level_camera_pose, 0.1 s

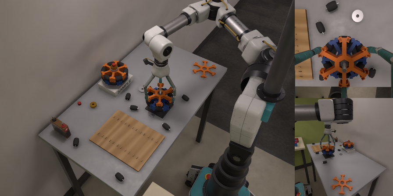R 58 1024 911, 0 100 0, 90 0 44, 131, tips 0 -70 200, 62 36 200, -64 37 200. Base. Camera 1931, 0 76 65, 100 0 0
R515756478500600500590500544131t500500500i500500500m500500500 B500500500

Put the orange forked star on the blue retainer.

R515758478500600500590500544116t500511501i485491501m515491502
